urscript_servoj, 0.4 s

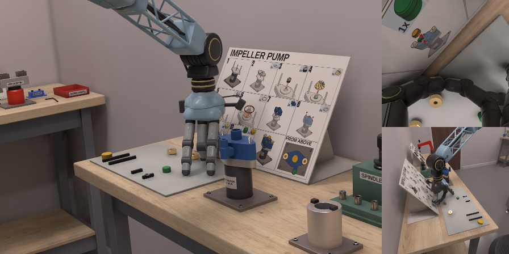R joints 55 82 60 97 95 -60 -20, 709 -183 864, -1 -2 -100, -53 -85 2, 0, tips 0 -12 157, 30 110 168, 0 7 159, -30 111 168. Torso joints 682. Base. Camera 226 -1651 1334, 28 93 -24, 95 -31 -8
servoj([0.9664, 1.4225, 1.0404, 1.6972, 1.6578, -1.0504, -0.3413])
rq_move(255)
set_thumb([0.000, -0.012, 0.157])
set_index([0.030, 0.110, 0.168])
set_middle([0.000, 0.007, 0.159])
set_ring([-0.030, 0.111, 0.168])
set_torso([0.682])
set_base([0.000, 0.000, 0.0000])

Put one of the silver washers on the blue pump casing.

servoj([0.9826, 1.4107, 1.0563, 1.7121, 1.6725, -1.0450, -0.3498])
set_thumb([0.000, -0.011, 0.156])
set_index([0.030, 0.101, 0.173])
set_middle([0.000, 0.005, 0.158])
set_ring([-0.030, 0.101, 0.173])
set_base([0.000, 0.000, 0.0003])
